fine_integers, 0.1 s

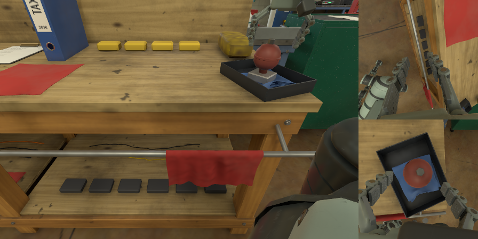R 334 -650 985, 22 -37 -91, -86 -51 0, 108. L 651 103 1047, 25 -24 -94, 66 -67 34, 44. Camera 130 -62 1106, 58 -58 -58, -70 -71 0
33398,-65048,98545,24973,-14137,5542,10762,65110,10294,104686,26001,10687,1953,4411

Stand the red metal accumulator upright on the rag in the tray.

32817,-64066,101545,24977,-14149,5502,10761,65105,10287,104722,25999,10680,1955,4410
